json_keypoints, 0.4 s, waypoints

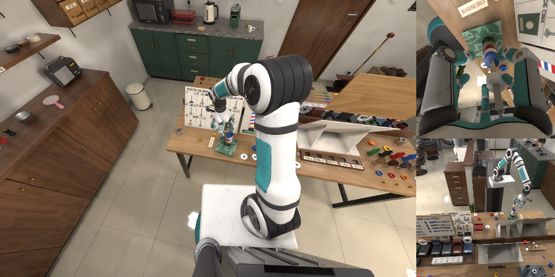R 531 106 210, -9 -24 -97, 5 -97 23, 72, tips 0 -44 146, 41 -13 147, 26 35 147, -27 35 147, -42 -13 147. Base. Camera 12 191 888, 54 2 -84, 3 -100 0
{"arm": {"points": [541.4, 134.3, 326.5, 528.5, 150.8, 199.7, 532.6, 61.3, 221.0], "thumb": [0.0, -43.7, 146.4], "index": [41.5, -13.3, 146.7], "middle": [26.5, 35.3, 146.8], "ring": [-26.6, 35.4, 146.6], "little": [-41.6, -13.3, 146.8]}, "base": [0.0, 0.0, 0.000]}

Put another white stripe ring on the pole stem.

{"arm": {"points": [540.0, 134.2, 269.8, 527.8, 143.8, 144.6, 531.3, 68.5, 162.5], "thumb": [0.0, -44.0, 147.0], "index": [41.9, -13.2, 147.0], "middle": [9.0, 32.3, 142.3], "ring": [-11.1, 34.1, 143.7], "little": [-41.9, -13.1, 147.2]}}
